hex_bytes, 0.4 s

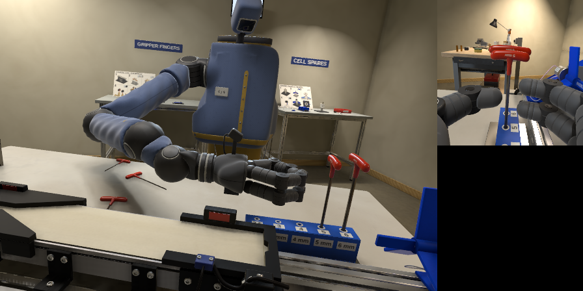R 182 180 491, 99 0 -11, -11 0 -99, 18, tips 0 -21 159, 15 19 160, -15 19 160. Base. Camera 1087, 2 25 97, 100 -8 0

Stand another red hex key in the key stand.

85280573E800800800E1F800800800800800800800800800800800800
